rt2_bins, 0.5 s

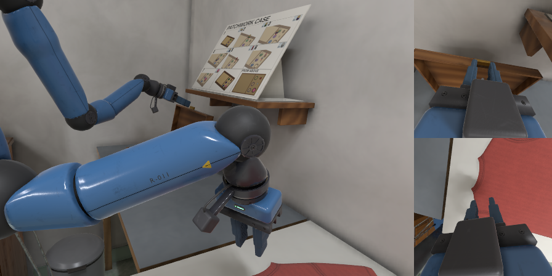R 590 -186 138, 25 23 -94, 67 -74 -1, 28. L 563 638 287, 89 26 -38, 28 -96 0, 28. Base. Camera 418 -553 420, 21 95 -24, 98 -20 6

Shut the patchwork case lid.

0 128 128 128 128 128 128 180 128 128 128 129 127 128 88 128 128 128
